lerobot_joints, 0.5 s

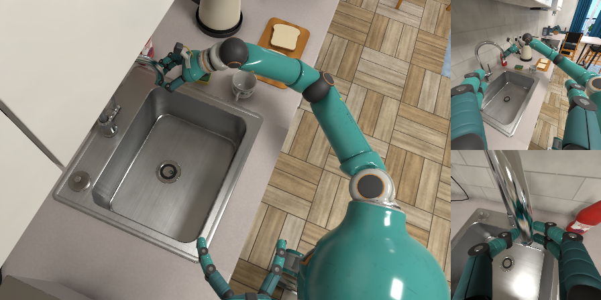R joints 91 72 -27 85 -107 68 -78, 723 -305 240, 77 25 -59, 31 -95 0, 21, tips 0 -19 145, 12 18 146, -12 19 146. L joints 99 79 -2 130 -71 63 -63, 355 69 423, 40 -88 -27, -91 -41 -3, 126, tips 0 75 145, 12 -74 147, -12 -74 147. Torso joints 380. Camera 393 188 1102, 9 -39 -92, -92 -39 8
{"right_j1.pos": 90.6, "right_j2.pos": 71.7, "right_j3.pos": -27.5, "right_j4.pos": 84.6, "right_j5.pos": -107.5, "right_j6.pos": 68.2, "right_j7.pos": -77.8, "right_grip.pos": 16, "right_thumb_x.pos": 0.0, "right_thumb_y.pos": -19.2, "right_thumb_z.pos": 144.6, "right_index_x.pos": 11.5, "right_index_y.pos": 18.3, "right_index_z.pos": 145.7, "right_middle_x.pos": -11.5, "right_middle_y.pos": 18.5, "right_middle_z.pos": 145.7, "left_j1.pos": 98.9, "left_j2.pos": 78.8, "left_j3.pos": -2.5, "left_j4.pos": 130.4, "left_j5.pos": -71.4, "left_j6.pos": 62.7, "left_j7.pos": -62.7, "left_grip.pos": 100, "left_thumb_x.pos": 0.0, "left_thumb_y.pos": 75.2, "left_thumb_z.pos": 145.4, "left_index_x.pos": 11.5, "left_index_y.pos": -74.1, "left_index_z.pos": 146.5, "left_middle_x.pos": -11.5, "left_middle_y.pos": -74.1, "left_middle_z.pos": 146.5, "t1.pos": 379.9}

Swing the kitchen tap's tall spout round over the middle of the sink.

{"right_j1.pos": 90.5, "right_j2.pos": 72.3, "right_j3.pos": -28.4, "right_j4.pos": 90.1, "right_j5.pos": -111.4, "right_j6.pos": 69.7, "right_j7.pos": -69.7, "right_grip.pos": 1, "right_thumb_x.pos": 0.0, "right_thumb_y.pos": -8.8, "right_thumb_z.pos": 141.3, "right_index_x.pos": 11.5, "right_index_y.pos": 10.1, "right_index_z.pos": 144.3, "right_middle_x.pos": -11.5, "right_middle_y.pos": 10.0, "right_middle_z.pos": 143.9, "left_j1.pos": 98.9, "left_j2.pos": 78.8, "left_j3.pos": -2.4, "left_j4.pos": 130.5, "left_j5.pos": -71.4, "left_j6.pos": 62.7, "left_j7.pos": -62.7, "left_grip.pos": 100, "left_thumb_x.pos": 0.0, "left_thumb_y.pos": 75.2, "left_thumb_z.pos": 145.4, "left_index_x.pos": 11.5, "left_index_y.pos": -74.1, "left_index_z.pos": 146.5, "left_middle_x.pos": -11.5, "left_middle_y.pos": -74.1, "left_middle_z.pos": 146.5, "t1.pos": 379.9}
